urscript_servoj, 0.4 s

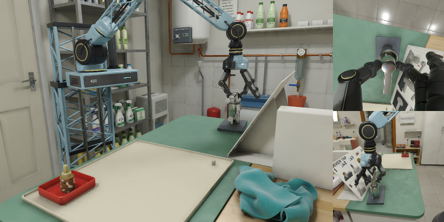R joints -17 46 19 84 -17 51 17, 740 372 1018, 2 1 -100, 92 40 3, 31, tips 0 -28 175, 30 98 175, 0 26 178, -30 102 174. Torso joints 581. Camera 1378 -644 1216, -72 65 -23, 68 74 -2
servoj([-0.2902, 0.7967, 0.3281, 1.4712, -0.3012, 0.8953, 0.2976])
rq_move(203)
set_thumb([0.000, -0.028, 0.175])
set_index([0.030, 0.098, 0.175])
set_middle([0.000, 0.026, 0.178])
set_ring([-0.030, 0.102, 0.174])
set_torso([0.581])

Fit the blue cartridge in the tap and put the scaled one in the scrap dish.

servoj([-0.2934, 0.8056, 0.3237, 1.4776, -0.3051, 0.8789, 0.3007])
rq_move(228)
set_thumb([0.000, -0.003, 0.165])
set_index([0.030, 0.098, 0.176])
set_middle([0.000, -0.014, 0.159])
set_ring([-0.030, 0.108, 0.170])
